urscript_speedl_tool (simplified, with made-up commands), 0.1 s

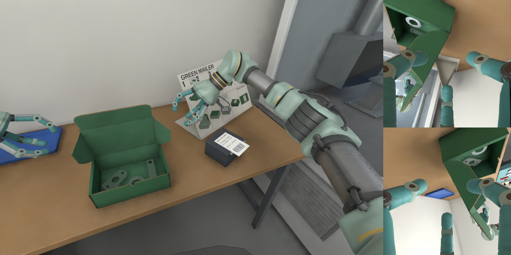R -26 370 531, -68 72 -14, -39 -53 -75, 60, tips 0 -38 146, 33 19 147, -32 19 146. L -431 368 393, 62 71 32, -78 53 34, 59, tips 0 37 147, 33 -19 147, -33 -19 147. Base. Camera 566, 0 63 78, 100 0 0

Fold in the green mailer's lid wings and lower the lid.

right: speedl(in_tool([-0.019, 0.017, 0.026, -0.03, 0.04, -0.02]), a=5)
right: rq_move(148)
right: set_thumb([0.000, 0.000, 0.000])
right: set_index([0.000, 0.000, 0.000])
right: set_middle([0.000, 0.000, 0.000])
left: speedl(in_tool([0.028, 0.009, -0.028, -0.03, -0.03, -0.05]), a=5)
left: rq_move(149)
left: set_thumb([0.000, 0.000, 0.000])
left: set_index([0.000, 0.000, 0.000])
left: set_middle([0.000, 0.000, 0.000])
set_base([0.005, -0.007, -0.07])
